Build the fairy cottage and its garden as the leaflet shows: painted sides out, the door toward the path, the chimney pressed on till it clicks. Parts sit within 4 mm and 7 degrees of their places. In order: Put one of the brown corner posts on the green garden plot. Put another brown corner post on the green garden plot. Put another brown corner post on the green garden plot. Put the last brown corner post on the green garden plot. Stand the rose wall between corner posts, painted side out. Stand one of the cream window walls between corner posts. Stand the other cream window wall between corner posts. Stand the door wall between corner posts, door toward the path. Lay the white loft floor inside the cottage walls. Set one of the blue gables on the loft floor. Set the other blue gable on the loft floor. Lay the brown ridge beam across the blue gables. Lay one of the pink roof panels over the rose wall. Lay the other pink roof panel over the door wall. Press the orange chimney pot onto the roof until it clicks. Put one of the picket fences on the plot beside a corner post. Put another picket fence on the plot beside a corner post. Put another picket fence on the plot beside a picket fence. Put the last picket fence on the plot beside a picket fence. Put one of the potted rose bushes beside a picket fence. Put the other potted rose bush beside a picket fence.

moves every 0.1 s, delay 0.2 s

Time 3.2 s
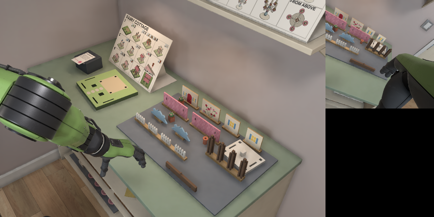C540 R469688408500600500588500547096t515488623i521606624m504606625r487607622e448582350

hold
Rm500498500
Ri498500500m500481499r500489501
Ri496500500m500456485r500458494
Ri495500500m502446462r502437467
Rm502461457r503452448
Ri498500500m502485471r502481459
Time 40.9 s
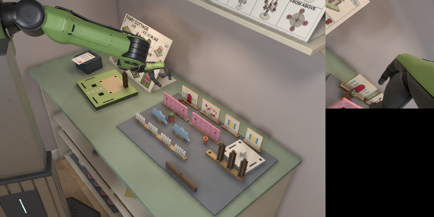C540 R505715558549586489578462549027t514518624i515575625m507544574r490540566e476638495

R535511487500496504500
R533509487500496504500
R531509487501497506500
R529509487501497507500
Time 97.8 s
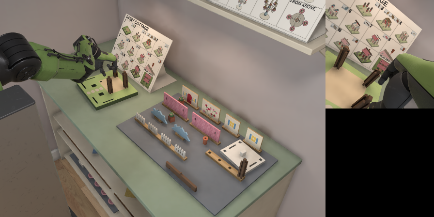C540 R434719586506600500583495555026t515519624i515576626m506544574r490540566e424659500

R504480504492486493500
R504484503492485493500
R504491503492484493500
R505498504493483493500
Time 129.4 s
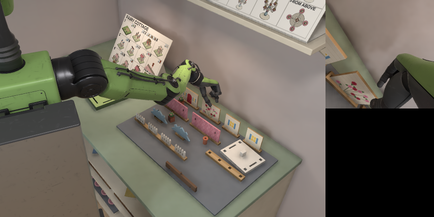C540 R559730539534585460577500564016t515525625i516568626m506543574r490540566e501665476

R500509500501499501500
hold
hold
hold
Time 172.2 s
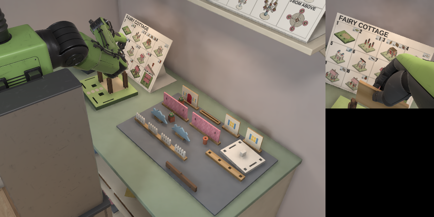C540 R442704613485596524581498558001t516538625i524555625m507553625r490543556e452664515

R500497500
R500491500e500491500
R500484499e499483500
R500483499e500481500
R499489499e500488500
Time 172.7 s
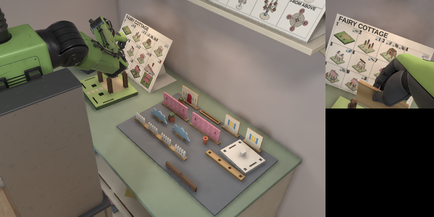C540 R442702613485596524581498558001t516538625i524555625m507553625r490543556e452663516

R499495500
hold
hold
hold
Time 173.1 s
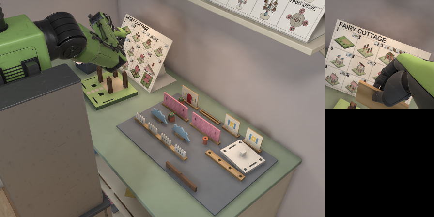C540 R442697613485596524581498558001t516538625i524555625m507553625r490543556e452657515

R500499499
R500501499
R500508499500499500500
R500513499500498500500
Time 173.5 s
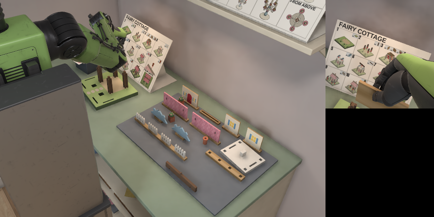C540 R442697613485596524581498558001t516538625i524555625m507553625r490543556e452658515

R501515499500498500500
R501512499
R500507499
hold
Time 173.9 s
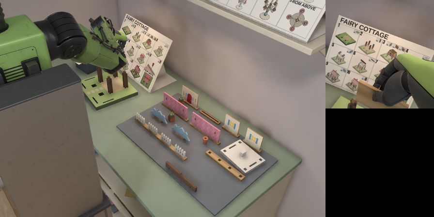C540 R442702612485596524580498560001t516538625i524555625m507553625r490543556e452659514

Rt500517494
hold
hold
R500500500501499500500
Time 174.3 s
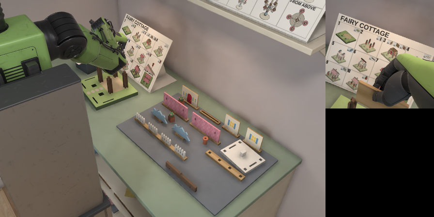C540 R442703612484596524580498560001t516538625i524555625m507553625r490543556e452659514

hold
R500501500
R500502501
R500504501
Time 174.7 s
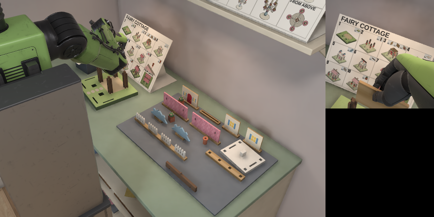C540 R442704612484596525579498561001t515538625i524555625m507553625r490543556e452659514

R500504500
R499504499
R500505499500500500500
R500504500
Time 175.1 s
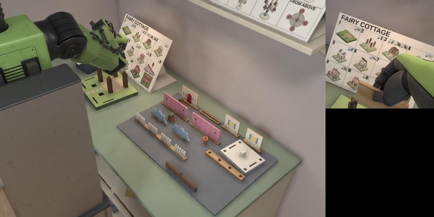C540 R442705613484596524579498561001t515538625i524555625m507553625r490543556e452659514

R500502500500500500500
hold
hold
hold
R499500500
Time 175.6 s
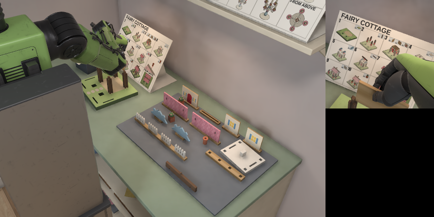C540 R442707613483596524579498561001t515538625i524555625m507553625r490543556e452660514

R499501500500501501500
R499502500
R500504500
R500505500
R500505500
R500505500500500500500
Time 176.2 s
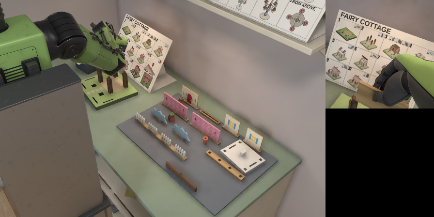C540 R442708613483595524580499560001t515538625i524555625m507553625r490543556e451660514

R500504500
R500502500500500500500
hold
hold
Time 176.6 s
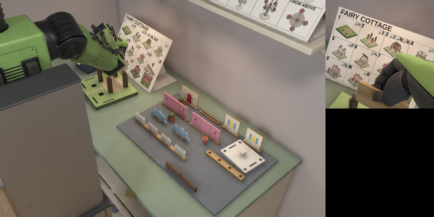C540 R442710613482595524580500561001t515538625i524555625m507553625r490543556e451660514

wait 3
R500502499
R500507499e500508500
R500516500e500516500
R500523500e499521501
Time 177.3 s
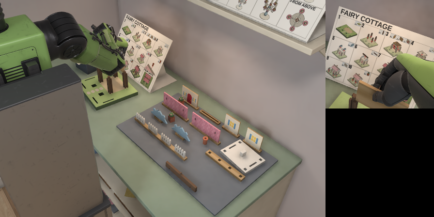C540 R442710613482595524580500561001t515538625i524555625m507553625r490543556e451660514

R499527501e498522500
R499525500e499522500
R499523500e499522500
R500521500e500522500
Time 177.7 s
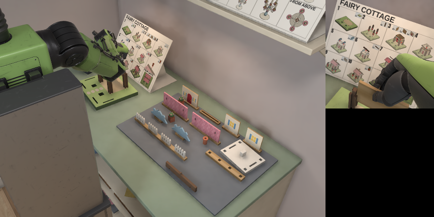C540 R442719613482595524580500561001t515538625i524555625m507553625r490543556e450668513

R500521500e500522500
R500516500e501521500
Re501513500
hold
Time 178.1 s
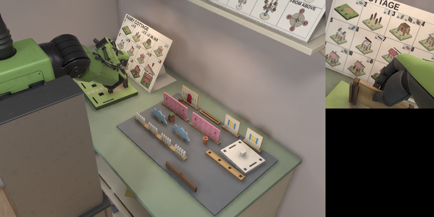C540 R442729613482595524579500561001t515538625i524555625m507553625r490543556e450678514

hold
hold
hold
hold
